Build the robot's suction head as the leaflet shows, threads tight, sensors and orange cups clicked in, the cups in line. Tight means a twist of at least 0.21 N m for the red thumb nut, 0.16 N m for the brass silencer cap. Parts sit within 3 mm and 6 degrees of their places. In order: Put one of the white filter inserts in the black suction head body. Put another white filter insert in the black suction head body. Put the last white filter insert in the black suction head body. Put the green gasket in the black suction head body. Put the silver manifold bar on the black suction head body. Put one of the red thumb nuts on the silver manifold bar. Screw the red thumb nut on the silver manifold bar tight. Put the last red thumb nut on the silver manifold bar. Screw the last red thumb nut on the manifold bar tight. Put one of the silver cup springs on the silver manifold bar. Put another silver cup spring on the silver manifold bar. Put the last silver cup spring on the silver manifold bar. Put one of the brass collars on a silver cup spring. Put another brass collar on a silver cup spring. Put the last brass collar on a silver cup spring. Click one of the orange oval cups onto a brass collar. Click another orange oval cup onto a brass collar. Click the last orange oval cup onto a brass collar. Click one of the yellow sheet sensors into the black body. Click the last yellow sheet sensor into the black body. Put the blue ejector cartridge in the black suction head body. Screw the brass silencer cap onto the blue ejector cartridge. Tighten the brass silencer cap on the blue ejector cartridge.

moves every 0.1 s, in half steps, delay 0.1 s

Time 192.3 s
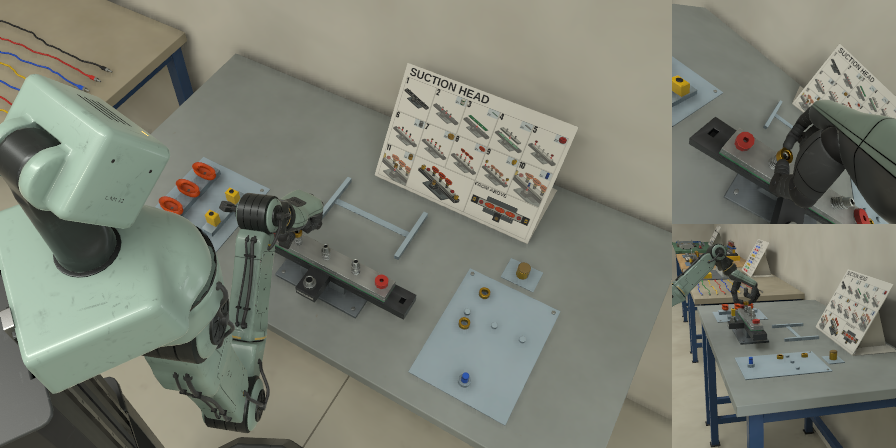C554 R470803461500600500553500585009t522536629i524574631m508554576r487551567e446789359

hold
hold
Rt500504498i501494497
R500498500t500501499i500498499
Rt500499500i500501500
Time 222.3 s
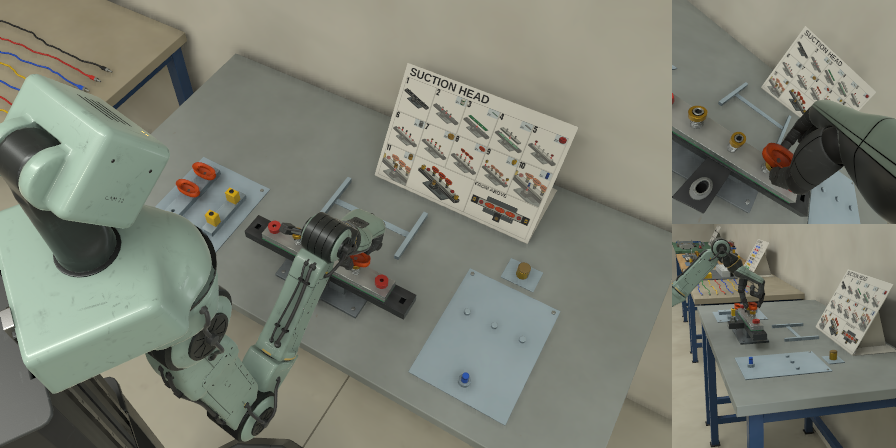C554 R502794441500600500553500585020t519529649i520584650m508554577r487552568e450789358

R496460503t500499500i500501500m500500507r500499506
R473458519t500498500i500501500m500500507r500499506
R449464538m500498505r500498505
R429478551m499499504r500499504
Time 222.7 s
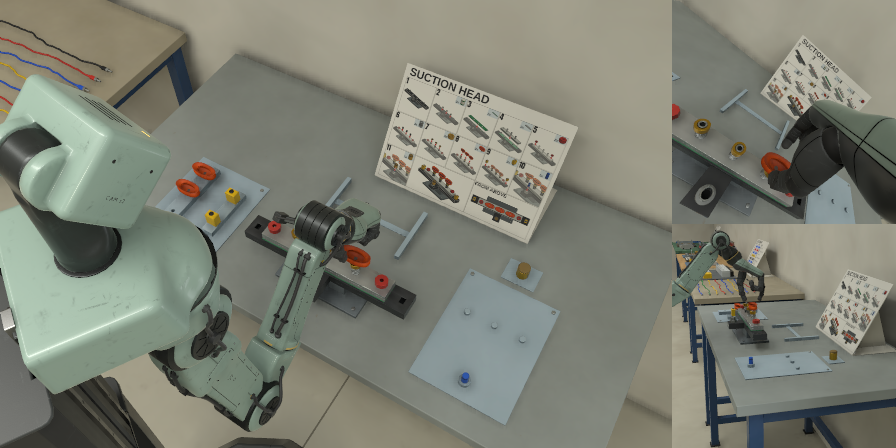C554 R498786443500600500553500585026t519525649i519588650m508553587r487549576e452788362

R418494558
R416504557m500501501
R416506557
R415510559i500499500
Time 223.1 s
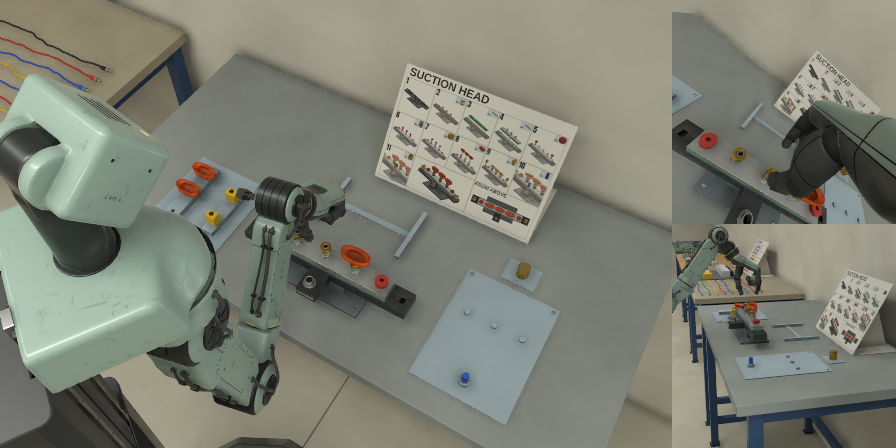C554 R480785456501600500553500585028t519524649i519589650m508552589r487549579e451787368

R415512559
R415514559
R418516558
R418516558
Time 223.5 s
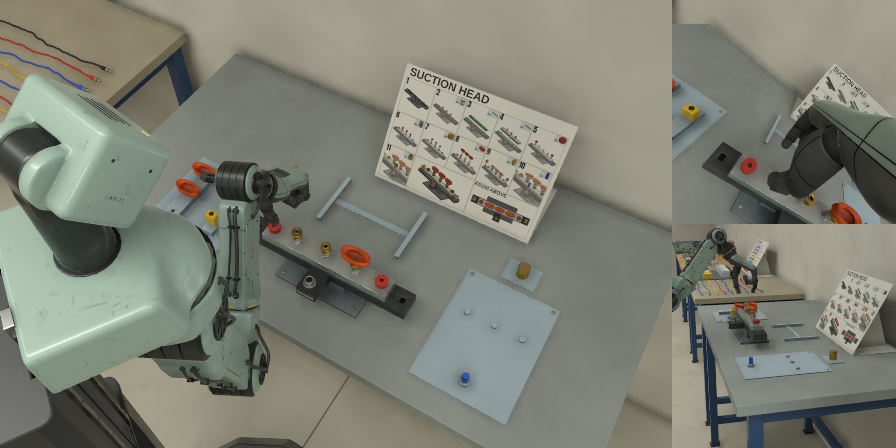C554 R461788469501600499553500585028t519524649i519588650m508552589r487549579e446786375

R418518558
R418518558
R418520558
R418522556
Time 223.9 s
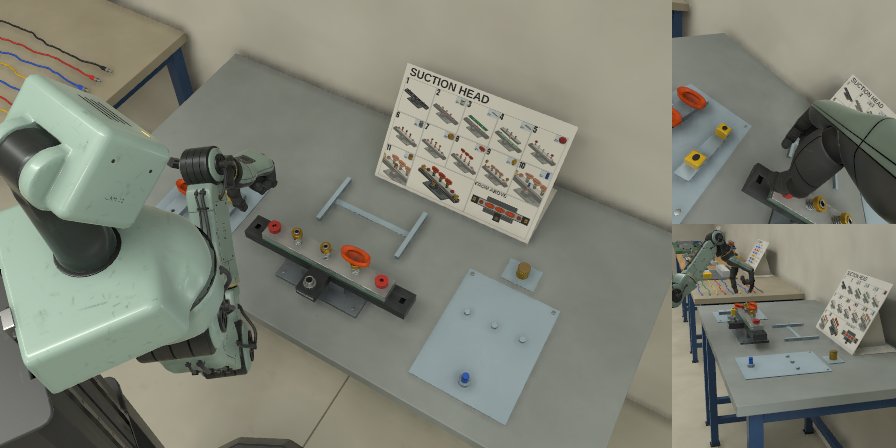C554 R442792482501600499553500585028t519524649i519588650m508552589r487549579e441784383

R418522556
R418524556
R420526558
R422528556
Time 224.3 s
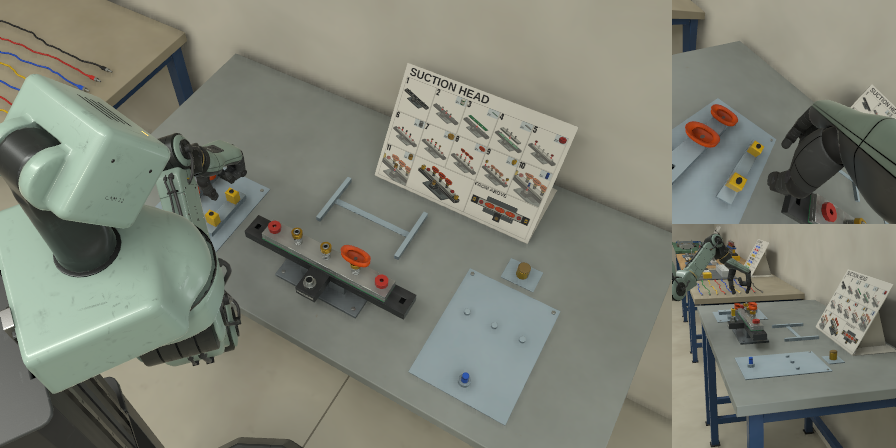C554 R424797494501600499553500585028t519524649i519588650m508552589r487549579e433780392

R422530554
R427530551
R435528546
R449528538
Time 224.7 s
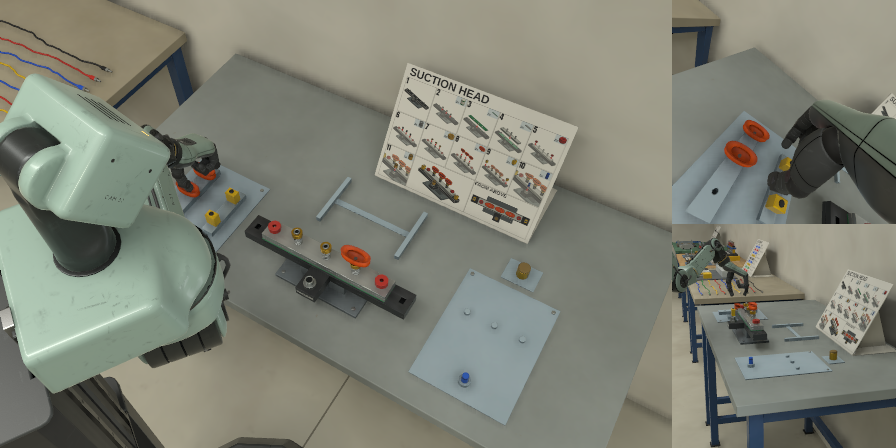C554 R407804506501600499553500585028t519524649i519588650m508552589r487549579e425774401

R460526529
R473520521
R482514514
R491508507
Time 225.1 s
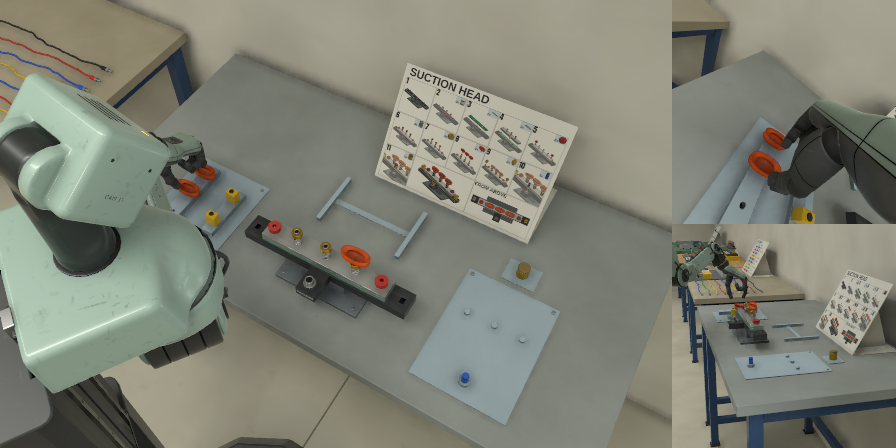C554 R398809511501600499553500585028t519524649i519588650m508552589r487549579e420769406

hold
hold
R502500500
hold
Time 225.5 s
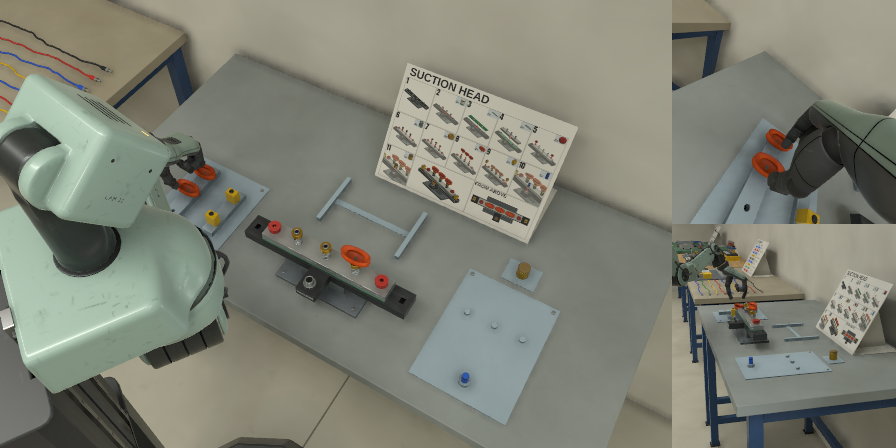C554 R398810512500600500553500585028t519524649i519588650m508552589r487549579e419768407

R502510500
R502528500
R502538500500502500500
R500538500
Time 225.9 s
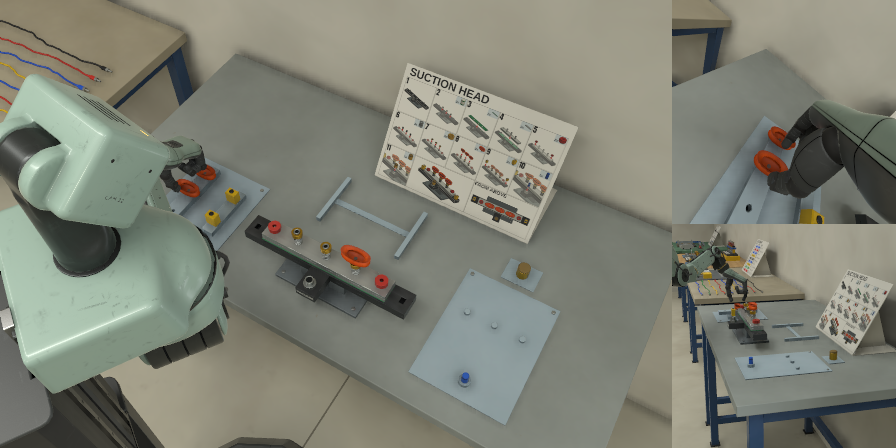C554 R398814512500600500553500585028t519524649i519588650m508552589r487549579e420769406

R500534500
R500528498
R500516498t500504500i500496500
R500508498t500505500i500495500
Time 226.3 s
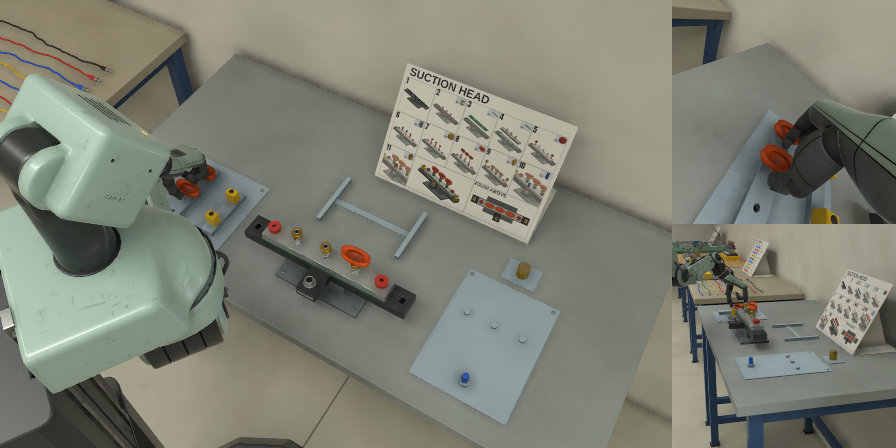C554 R398821512500600500554500584027t519524649i520588650m508552589r487549579e420769406

R500504500t500505500i500495500
Rt500504500i500495500
Rt500504500i501494500
Rt500504500i501494500
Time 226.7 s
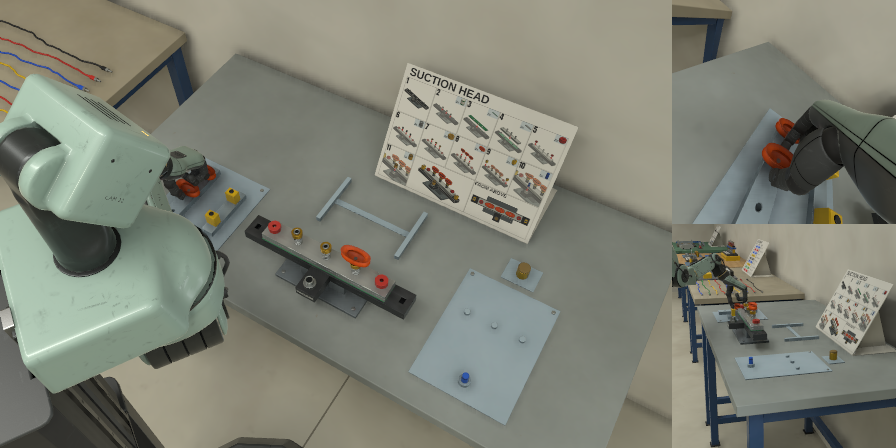C554 R398822512500600500554500584018t519530649i520582650m508552589r487549579e420769406

Rt500501500i501494500
Rt500505499i500494499
Rt501515496i502486496m500500497r500500497
Rt502525493i503478492m500500496
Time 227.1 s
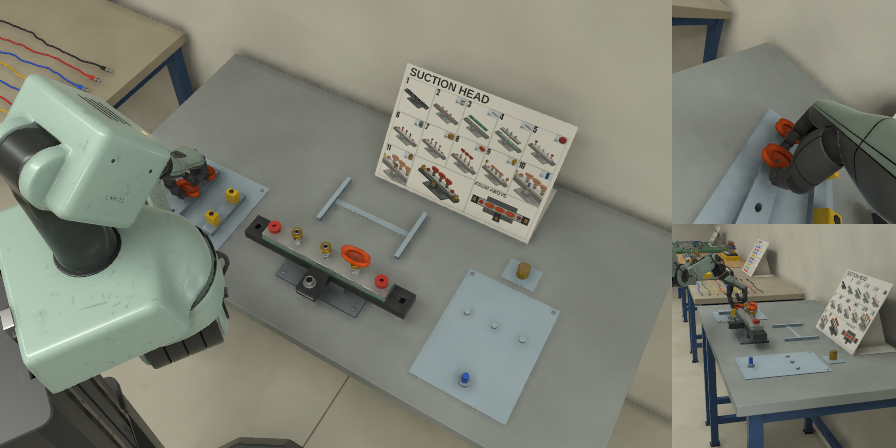C554 R398822512500600500554500584016t519531649i520578651m508553589r487549579e420769406

Rt503526492i504477491m500500496r500500496
Rt503527492i504475491m500500496r500500497
Ri504476492m500500496r500500497
R500488500m500500496r500500497
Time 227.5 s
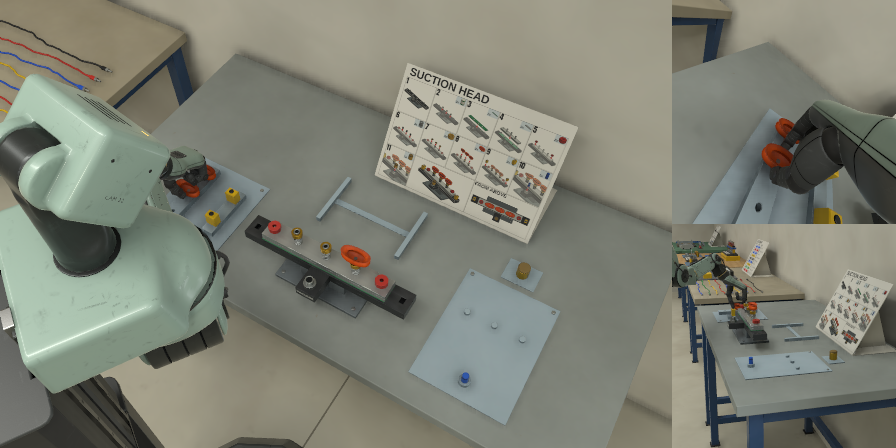C554 R398822512500600500554500584014t519532649i521577650m508553584r487549574e420769406

R500468500m500500496r500501497
R504444497
R513426490m500500497r500501497
R531424478
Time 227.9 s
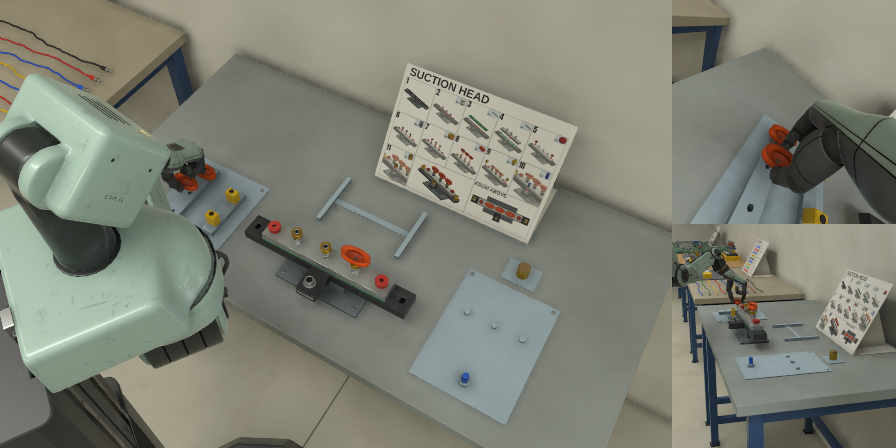C554 R399813512500600500554500584014t519532649i521577650m508553579r487550571e420769406

R551430464m500501497r500501497
R565440454
R573450449
R578460446
